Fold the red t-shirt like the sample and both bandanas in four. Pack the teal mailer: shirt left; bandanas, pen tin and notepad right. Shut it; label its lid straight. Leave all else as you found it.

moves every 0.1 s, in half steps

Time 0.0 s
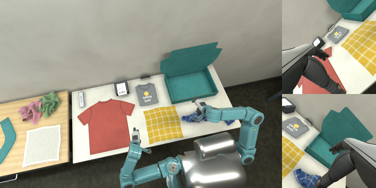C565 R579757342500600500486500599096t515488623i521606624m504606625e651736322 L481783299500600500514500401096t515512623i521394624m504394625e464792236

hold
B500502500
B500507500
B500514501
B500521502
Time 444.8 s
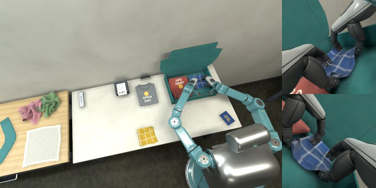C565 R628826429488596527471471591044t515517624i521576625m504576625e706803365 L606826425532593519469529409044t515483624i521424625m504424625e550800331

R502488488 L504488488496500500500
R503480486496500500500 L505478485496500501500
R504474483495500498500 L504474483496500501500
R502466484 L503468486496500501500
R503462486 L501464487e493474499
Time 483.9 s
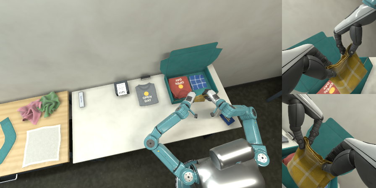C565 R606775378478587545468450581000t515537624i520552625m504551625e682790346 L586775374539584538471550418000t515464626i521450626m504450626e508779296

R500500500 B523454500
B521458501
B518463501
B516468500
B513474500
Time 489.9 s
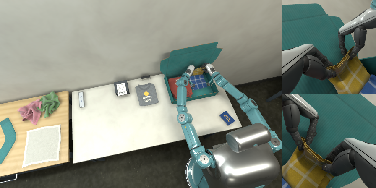C565 R620801453473574561473433569000t515537624i520552625m504551625e695804364 L599801450545572553475567430000t514464626i521451625m504450626e568796338

R503512497497500499500 L500510496498500501500
R503518492 L501516493496500501500
R504520488495500498500e513506501 L504518488494500502500
R506520483492500497500 L505520481493500503500
R506518478492500497500 L504520477491500504500t501488497i499506498
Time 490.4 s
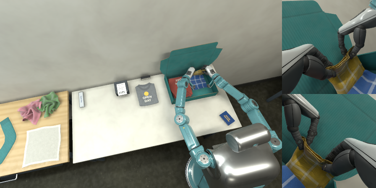C565 R621806450474578557472437572000t515537624i520552625m504551625e697806364 L600806446543575549474563427000t514464626i521451625m504450626e563799337

R505518476490502497500 L505518474491502504500t502486496i499507497
R504518477490500496500 L505518476491502504500t502485495i499508497m500503498e469500487
R504518479490500496500 L504518477491500504500t502484495m500504498e471498488
R504520479490500496500 L504520479491500504500t502484495i498511496e477498490
R504520479490500496500 L506520478490500502500t501485495i498510496e483500490
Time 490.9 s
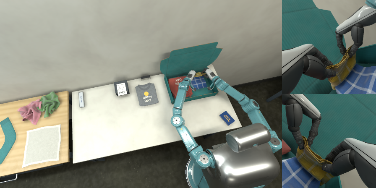C565 R622811444477583550470445578000t515537624i520552625m504551625e700808364 L602812440541581543472556422000t514463626i521449626m504449625e555800334

R505522481490500496500 L504520479490500502500t502484495i498511496
R503522481490500496500 L503522480489500504500t502485495i499510496
R503524481490500496500 L503524481489502504500t502486496i500508497
R503524481490500496500 L503522481489502504500t502485495i500510496
R505522481490500496500 L505522481489500504500t502486496i500509497
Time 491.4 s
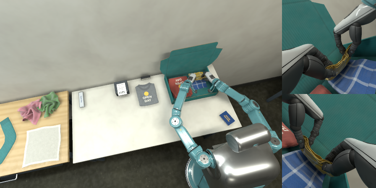C565 R623818438480588542468453582000t515537624i520552625m504551625e701810364 L603818434538586534470547417000t514462625i522449626m504450625e552800332

R504522483488500496500 L505522481487500505500t501489497i499507497m500502499
R505524485487500494500 L504522483487500505500
R503524486487500494500 L503522486488500503500
R501522487490500496500 L504522488488500503500t501490497
R501518491492500497500 L503520490491500504500
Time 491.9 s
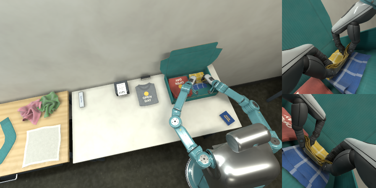C565 R624824434484593533466463587000t515537624i520552625m504551625e702811363 L604824430535590525469536412000t515462626i522448626m504449626e551800331

R501514493495500498500 L503514492494500502500
R501508497
R502504499497500499500
hold
hold
R499498498 Li499507498
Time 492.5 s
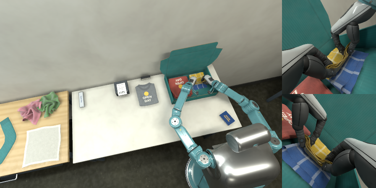C565 R624826433484594530466466588000t515537624i520552625m504551625e701812363 L604825429534591524469535412000t515462625i522448626m504449626e551800331

R501498497t500504498i500500499m500503500 L501498497t501497499i499500500m500496500
R501498497t500490500i501514501m500516501 L500498496t500511500i500486501m500488500
R501498497t500481501i501520501m500522501 L500498496t501520499i499477500m500477500
R500498496t500480501i500518500m500517500 L500498496t500521499
R500498496i500514500m500513500 L500498496498500501500t500514499i500484499m500486500
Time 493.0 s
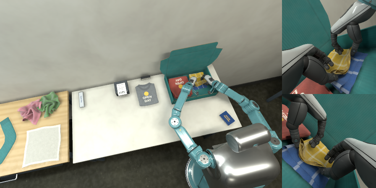C565 R625825432485594530466466588031t515523624i521569626m504570626e702812363 L604825428534591523469535412032t515477625i521430626m504430626e550800331

R500498496 L500498496i500493499m500494500
R500498496 L501498497t500501500
R500498496 L501498497
R500498496497500499500 L501498497
L500498496498500501500
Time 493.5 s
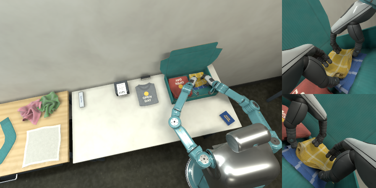C565 R625825431485594530466467588044t515517624i521576626m504576626e702812363 L604824427534591523469534411044t515483625i521423625m504424626e550800331

R501498497 L500498496
R500498496 L502498495
R500498496 L502500495498500501500
R501496491497500499500e504490505 L503496490496500501500
R503490486493500499500 L503490486494500502500
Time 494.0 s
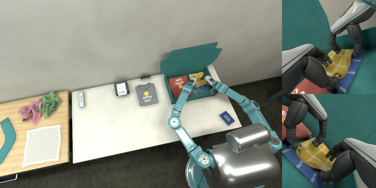C565 R625824430485595529466468588044t515517624i521576626m504576626e703811364 L605824426533592521468532411044t515482625i521423625m504424626e549799330

R503482481492500497500 L504482483493502503500
R504474479492500497500 L505474481493500503500e495474498
R503466480 L505468481494500502500e492472497
R502462484497500499500 L503462481e492474497
R502462488 L504460488
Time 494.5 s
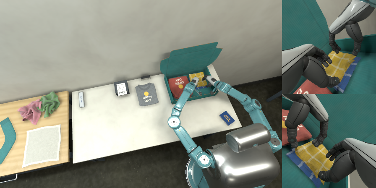C565 R626817425487596524465473590044t515517624i521576626m504576626e703806365 L606817421531594516468527409044t515482625i521423625m504424626e547793330

R503458490 L503460490
R501460493503500501500 L501460493502500499500
R501460493 L500460494504500499500
R500458494503500501500 L500460496
R500458496503500501500 L500458496504500499500
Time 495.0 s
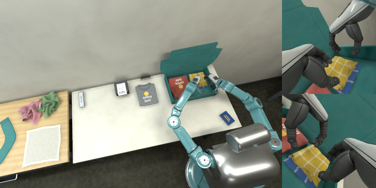C565 R626806423486596525466471589044t515517624i521576626m504576626e702801365 L606806419532593518468528410044t515482625i521423625m504424626e547789329

R501460497503500501500 L501458497
R501464497503500501500 L499462498502500499500
R502468499 L499468498502500499500
R502478499 L501478497
R500488500 L502488499
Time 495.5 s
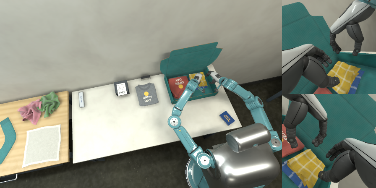C565 R627797422486595527466470589044t515517624i521576626m504576626e701796366 L606797418533592520468531410044t515482625i521423625m504424626e547785329

R500496500502500499500
hold
hold
R503498490497494499500t500498500i500502500m500502500 L494496490
R507494475497488497500t500493500i500508500m500508500 L488492477501500502500
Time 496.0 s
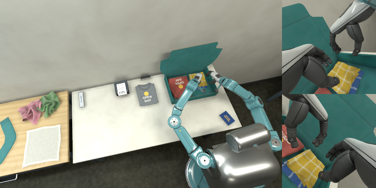C565 R627796422486595527464470588045t515517624i521576626m504577626e701796366 L606796417533592520468531410044t515482625i521423625m504424626e546785329

R514490460493482494500t500487500i500513500m500513500 L483486464501498504500e465488473
R519490451491476493500t500483500i500517500m500517500 L479484454501498504500
R520488447490472491500t500483501i500517500m500518500 L475482450501498504500
R520492447489472489500t500485500m500514500e528490500 L475482450501498504500
R521494446489472489500i500507499 L476484451501496504500
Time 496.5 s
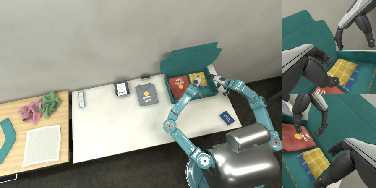C565 R631794409488598517444479580089t515495625i521599626m504599626e708795366 L600792406529593523469532410044t515482625i521423625m504424626e537782321

R521496446490472491500i500503499 L477488453500496504500
R523498450491470493500 L478490457500498504500
R524500452493468494500 L478490461500498504500
R524504452495470493500 L479490465
R524504454497470493500 L480490467499498503500
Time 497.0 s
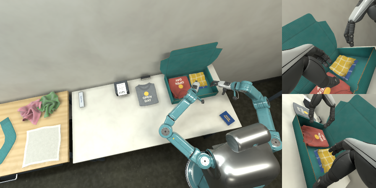C565 R638794394491599508423488563096t515491624i521602625m504602626e714796365 L594789395525594524470531410044t515482625i521423625m504424626e529781313

R525506455497468493500 L479494470500498504500
R525508455495468493500 L480494471
R526508457496470495500 L480494471499498503500
R524510458496470495500 L482494471499498503500
R525512460495470493500 L482494471499498503500e485490474
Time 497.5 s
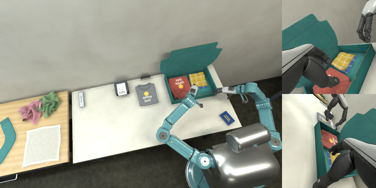C565 R645796382495600504408494538096t515491624i521602625m504602626e720799364 L589787387522594525471530409044t515482625i521423625m504424626e525781306

R525512460495468493500 L481494473499498503500
R524512458496468495500 L481494473500498504500
R524514458498470494500 L482496471500498504500
R522512459498470494500e523500493 L484496470499496503500
R520514459499468496500e531494492 L481496469499496503500
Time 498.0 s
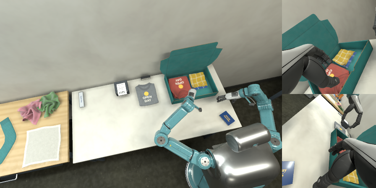C565 R651799371499600501401499511096t515491624i521602625m504602626e725802363 L584786379519595525473529408044t515482625i521423625m504424626e521779299

R522516459497468499500e527502491 L481494469500496504500
R523518456497468499500 L482494471500498504500
R521520457499468498500 L484494470500496504500
R521522457499468498500 L483494468498496505500
R520526458498468501500 L484496470497496503500
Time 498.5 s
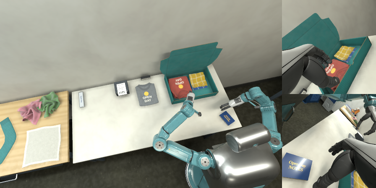C565 R657804360500600501402500481096t515491624i521602625m504602626e730805361 L579784371514596525475528407044t515482625i521423625m504424626e518779292

R518528460498470501500 L484496470497496503500
R516532465500470500500 L483498468500496504500
R516536470499470498500 L480498467500496504500
R512546476499474498500 L480498467500496504500
R508552482500478500500 L481500469500498506500
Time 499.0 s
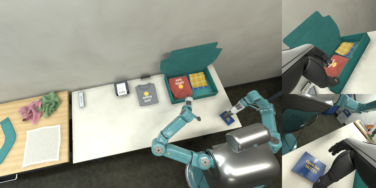C565 R661814351500600500411500455096t515491624i521602625m504602626e733813358 L574784362509596525477527406044t515482625i521423625m504424626e516779285

R506548489500484500500 L484500476
R504538494499490498500 L489500483500500504500
R501522497 L494500490
hold
hold
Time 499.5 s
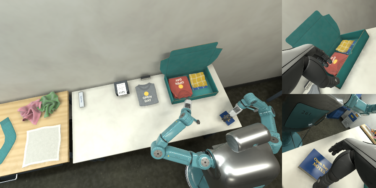C565 R662822349500600500415500448096t515491624i521602625m504602626e734819355 L571784358506597525477526406044t515482625i521423625m504424626e514780281

R500500500
hold
R500506500
R498512501
R496518501
R496524501
R498526501
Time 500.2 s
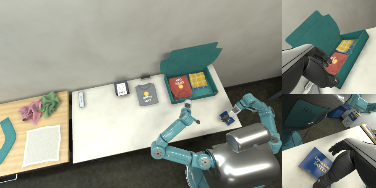C565 R662826349501600500415500448096t515491624i521602625m504602626e735821354 L571784358506597525477526406044t515482625i521423625m504424626e514780281

R498526501
R500520500
R500514500
R500508500
hold
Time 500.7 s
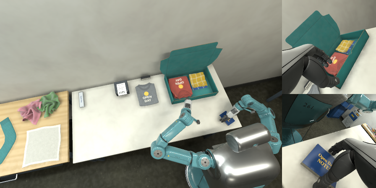C565 R662830349501600500415500448096t515491624i521602625m504602626e736823352 L571784358506597525477526406044t515482625i521423625m504424626e514780281

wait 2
Rt500507500i500493500m500496499
Rt500512500i500487500m500490499
Rt500512500i500487500m500489500
Rt500511500i500488500m500487500
Rt500506500i500494500m500489500
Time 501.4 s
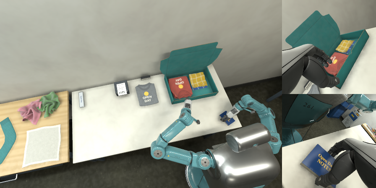C565 R662830349501600500415501448072t515503624i521589625m504591625e736823352 L571784358506597525477526406044t515482625i521423625m504424626e514780281

Rt500501500i500499500m500495500
Rt500508500i500497500m500501500
Rt500516500i500492500m500499500
Rt500524499i499487500m500496499
Rt501523499i499486500m500493499
Rt501523499i499485500
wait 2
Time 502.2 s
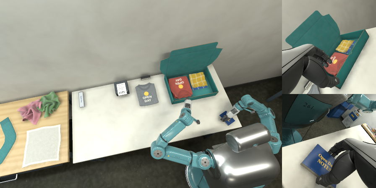C565 R662830349500600500415500448069t515505624i521588625m504589625e736823352 L571784358506597525477526406044t515482625i521423625m504424626e514780281

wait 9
R500494500
R500488500
R500480500
R500474500
R500470500
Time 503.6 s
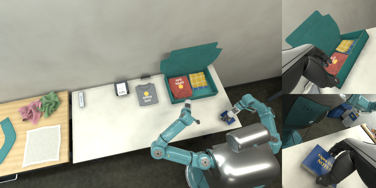C565 R662827349500600500415500448069t515505624i521588625m504589625e735821354 L571784358506597525477526406044t515482625i521423625m504424626e514780281

R500472500
R500478500
R500484500
hold
hold
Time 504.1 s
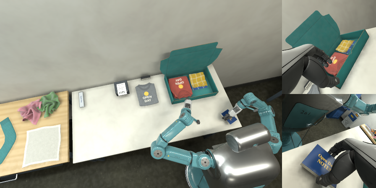C565 R662821349501600500415501448069t515505624i521588625m504589625e734818356 L571784358506597525477526406044t515482625i521423625m504424626e514780281

hold
hold
R497484503500504500500
R495468509500510500500
R493450514501516502500
R492442516501520502500
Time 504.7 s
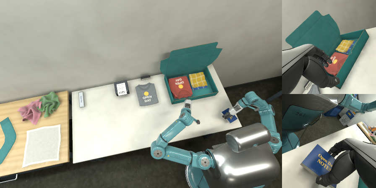C565 R661815351500600500411500454069t515505624i521588625m504589625e732814358 L571784358506597525477526406044t515482625i521423625m504424626e514780281

R489448522500522500500
R486462525500524500500
R484474530499526503500
R480482532499528503500
R479486534501530502500
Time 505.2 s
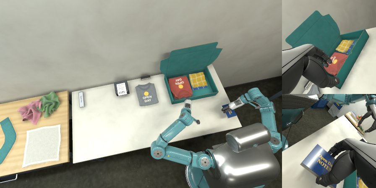C565 R657806358499600500403499475069t515505624i521588625m504589625e730807360 L571784358506597525477526406044t515482625i521423625m504424626e514780281

R478488537501530504500t502522498
R476490538501530504500
R474492538500528504500
R473492541499528503500
R474494543501530502500
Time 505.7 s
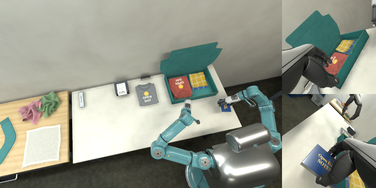C565 R650803368497600500400497502068t515505624i521589625m504589625e727804362 L571784358506597525477526406044t515482625i521423625m504424626e514780281

R474496543501530504500
R474498543501528504500
R472498544501528504500
R473498545503530503500
R474500547503530503500
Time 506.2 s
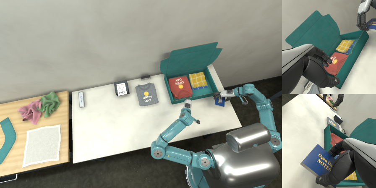C565 R643803380495600502405494529068t515505624i521589625m504589625e722802363 L571784358506597525477526406044t515482625i521423625m504424626e515780281

R471500546503528503500
R470500549501528504500
R470498549502530506500
R471500551504530505500
R471500551503528503500
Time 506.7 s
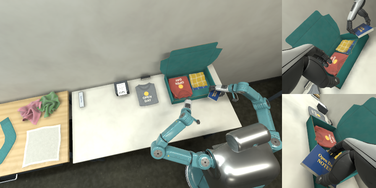C565 R635803394492600505416491553068t515505624i521589625m504589625e715800365 L571784358506597525477526406044t515482625i521423625m504424626e515780281

R472500552503528503500
R472498552504530505500
R473498552504530505500
R473498552503530503500
R473502552503528501500
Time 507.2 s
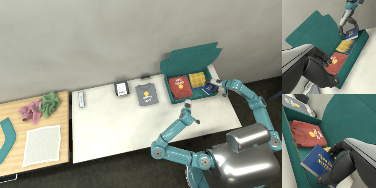C565 R628803408492599509434487574068t515505624i521589625m504589625e706797366 L571784358506597525477526406044t515482625i521423625m504424626e515780281

R473502552503528501500
R475506551503530501500
R476510553503530501500
R476514553503530501500
R476516553503530501500
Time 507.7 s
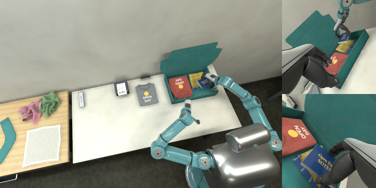C565 R621805422494599513456486589068t515505624i521589625m504589625e693793365 L571784358506597525477526406044t515482625i521423625m504424626e515780281

R479520549503528501500
R482524546503528501500
R485534543501522502500e456486488
R488546539500516500500e462486487
R493552531500512500500t500522499e475492491
